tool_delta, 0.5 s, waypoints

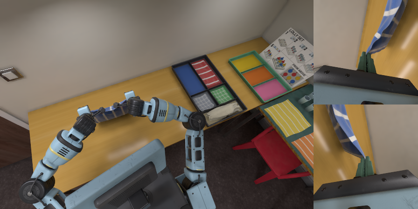R -127 824 469, -28 72 63, -29 -69 66, 1. L -342 823 375, -28 72 63, 29 69 -66, 2. Base. Camera 1943, 4 89 46, 100 -4 0

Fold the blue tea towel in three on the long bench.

R500498500500500500499 L500502500500500500498
